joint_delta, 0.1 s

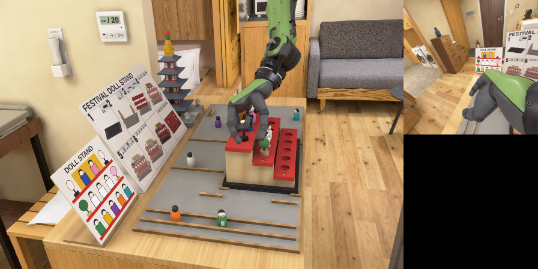R joints -40 75 122 -34 142, 419 -346 231, 46 52 -72, 65 -75 -13, 20, tips 15 22 124, 16 72 125, 6 44 74, -10 40 66. Torso joints 942. Base. Camera 972 92 592, -61 -65 -45, -70 71 -7

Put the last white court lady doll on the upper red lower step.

R505509416627478499t500500500i500500500m500500499r500500500 B500500500
